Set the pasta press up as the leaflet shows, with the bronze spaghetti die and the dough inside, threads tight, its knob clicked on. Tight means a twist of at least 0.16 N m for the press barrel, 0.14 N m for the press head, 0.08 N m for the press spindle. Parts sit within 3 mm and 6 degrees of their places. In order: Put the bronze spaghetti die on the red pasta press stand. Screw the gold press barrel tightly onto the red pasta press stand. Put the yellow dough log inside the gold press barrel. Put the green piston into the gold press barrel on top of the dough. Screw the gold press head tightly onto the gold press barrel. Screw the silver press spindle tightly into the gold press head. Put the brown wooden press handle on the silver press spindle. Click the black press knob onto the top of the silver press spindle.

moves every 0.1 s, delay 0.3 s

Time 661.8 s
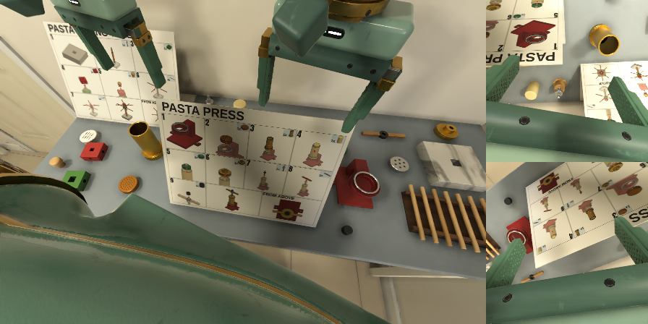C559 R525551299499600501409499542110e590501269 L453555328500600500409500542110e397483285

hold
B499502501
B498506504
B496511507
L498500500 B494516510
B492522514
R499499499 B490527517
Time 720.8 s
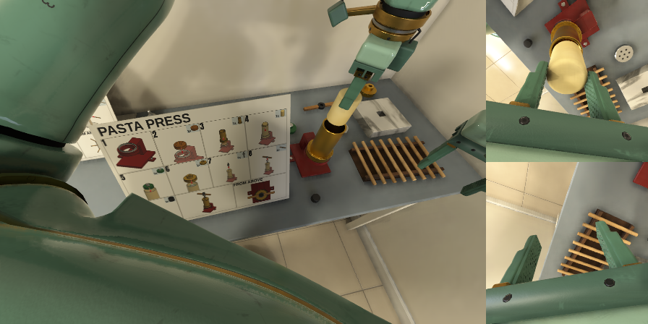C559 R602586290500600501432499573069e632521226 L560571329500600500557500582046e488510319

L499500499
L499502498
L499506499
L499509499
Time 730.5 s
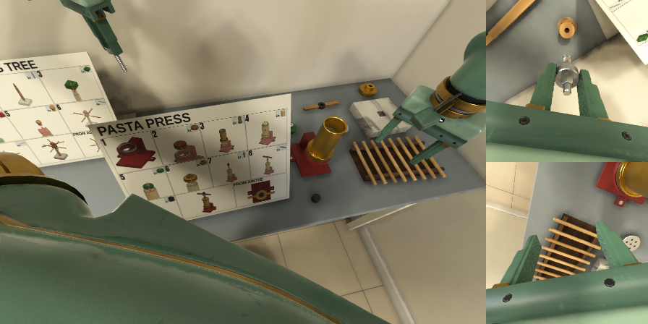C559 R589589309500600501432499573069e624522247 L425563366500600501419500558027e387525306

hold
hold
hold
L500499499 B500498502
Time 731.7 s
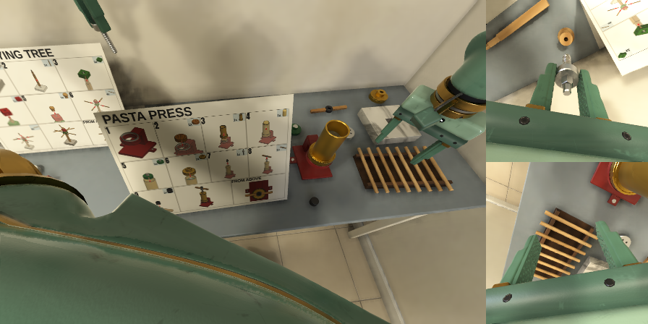C559 R589589309500600501432499573069e624522247 L425553366500600500419500558027e390521307

B511448571
B512445575
B513443577
B513442579
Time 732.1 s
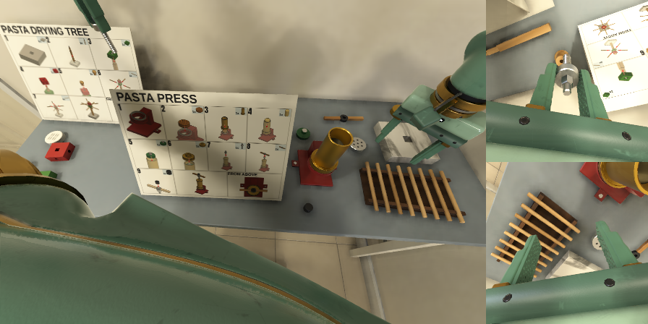C559 R589589309500600501432499573069e624522247 L425553366500600500419500558027e389521307

B513442579
B513441580
B513444577
B512446573
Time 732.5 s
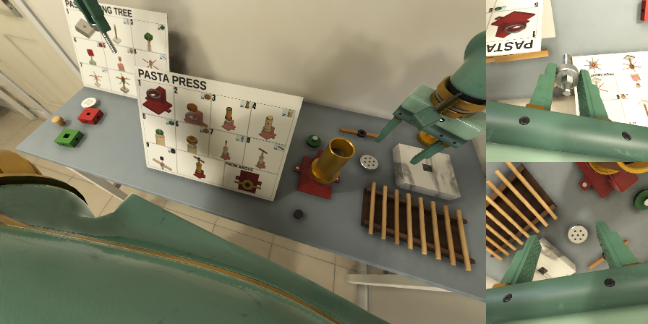C559 R589589309500600501432499573069e623522247 L425553366500600500419500558027e389521307

B510449568
B510453563
B509459556
B507464549
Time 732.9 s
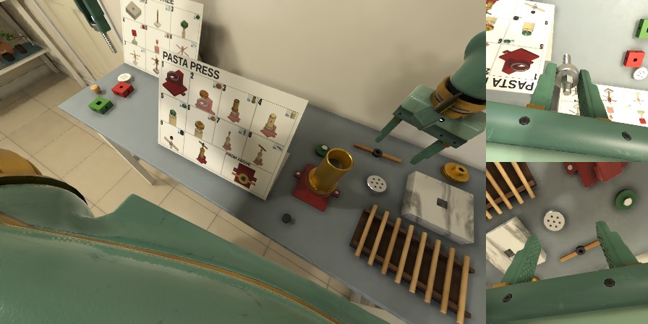C559 R589589309500600501432499573069e621522245 L425553366500600500419500558027e389521310

B506469541
B504475533
B503483523
B502490514
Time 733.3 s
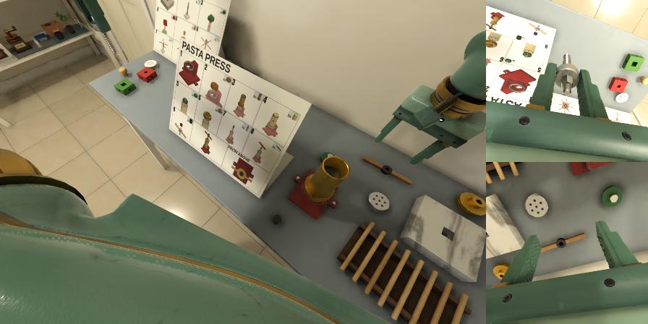C559 R589589309500600501432499573069e622522246 L425553366500600500419500558027e389521309

hold
hold
hold
L500499499
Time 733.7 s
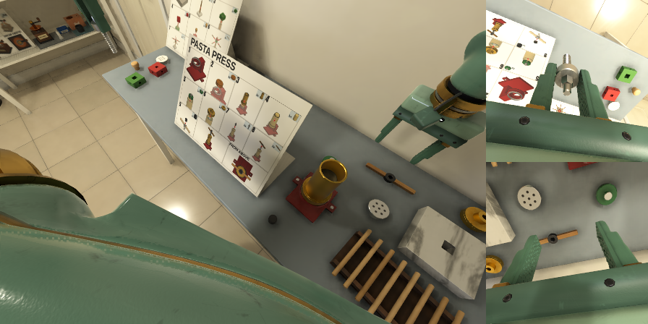C559 R588589309500600501432499573069e623522247 L425553366500600500419500558027e389521307

hold
hold
hold
R498505502500505500469
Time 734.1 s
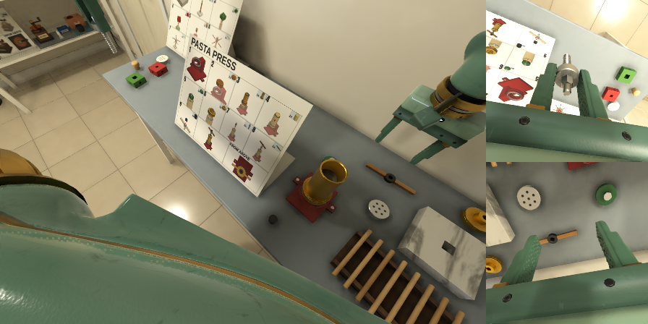C559 R589589309500600501432499573069e623522247 L425553366500600500419500558027e389521307

R495512506500511500500
R492520511500517500500
R490527514500523500500
R487534517501528500500
R486538520501532500500
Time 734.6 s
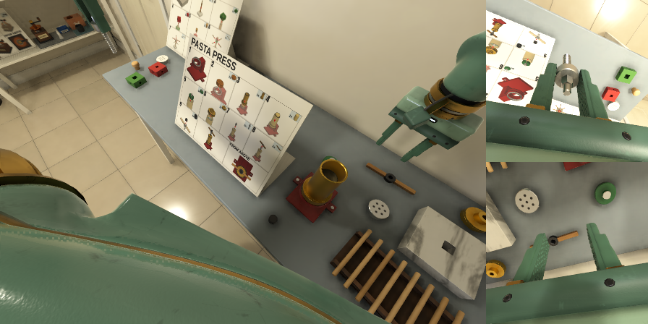C559 R587592310500600501438500578038e623523249 L425553366500600500419500558027e389521307

R485539520501533500500
R484539520501533500500
R486534518501529500500
R488528515501525500500
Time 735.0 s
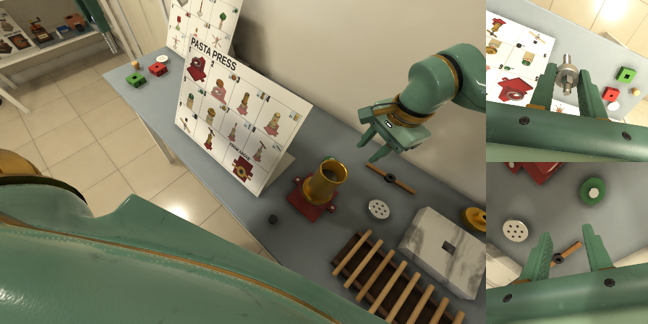C559 R583604316500600500468500595038e617533258 L425553366500600500419500558027e389521307

R492521511501518500500
R495514507501512500500
R498506503501506500500
R499501501
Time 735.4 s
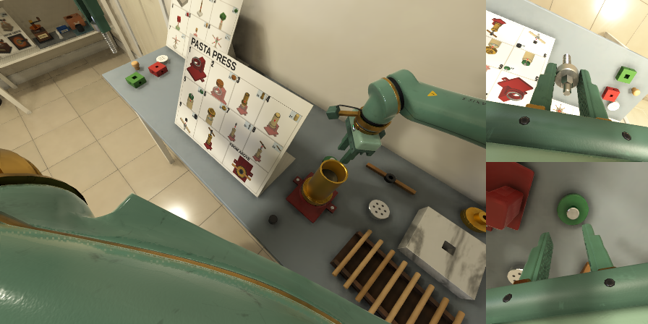C559 R576620325500600500514500599038e609545265 L425553366500600500419500558027e389521307

R500500500
hold
hold
hold
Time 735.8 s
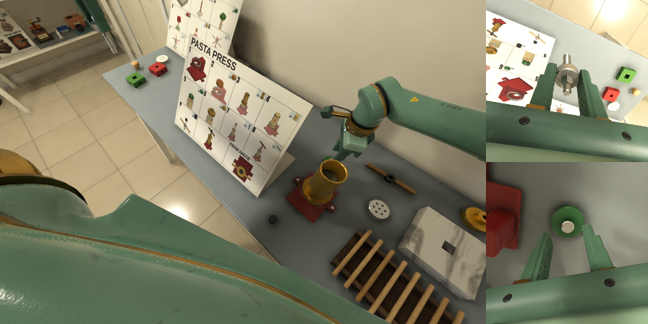C559 R574625328500600500530499596038e606548267 L425553366500600500419500558027e389521307

R500508500
R501516500
R501519499
R500517499
R500510500
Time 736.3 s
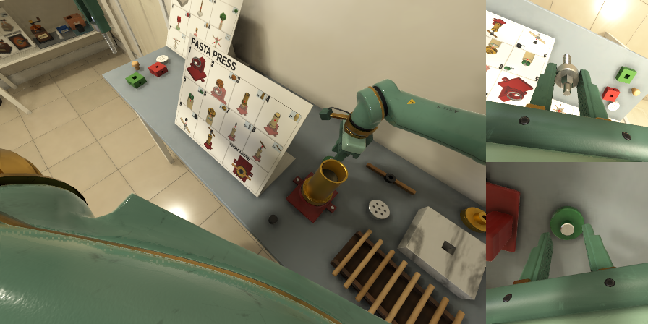C559 R574627328500600501529499596038e606549267 L425553366500600500419500558027e389521307

hold
R500500499
R500500499500500499462
hold
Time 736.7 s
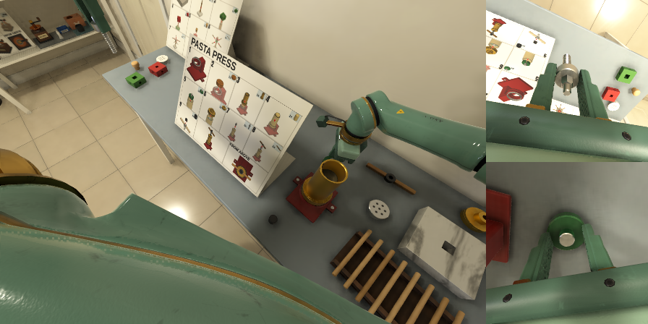C559 R574634328500600501529499596038e604553267 L425553366500600500419500558027e389521307

hold
hold
hold
hold
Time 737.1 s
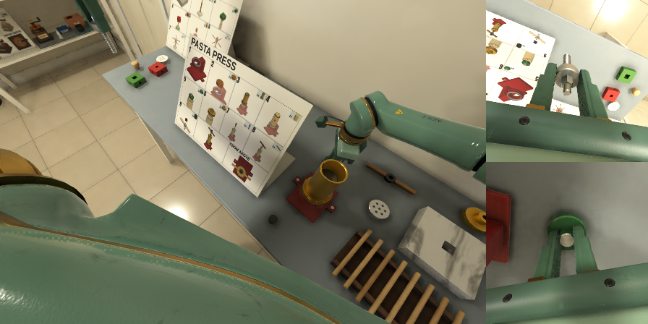C559 R574634328501600501529499596017e604553267 L425553366500600500419500558027e389521307

R500490499
R500480499
R499475499
R497472498
R496469495
R495467492
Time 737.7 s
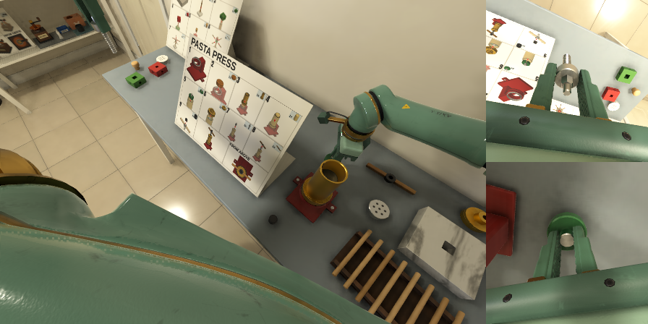C559 R574630328501600501529499596017e605551267 L425553366500600500419500558027e389521307

R492461488
R488455483
R486452480
R485452479
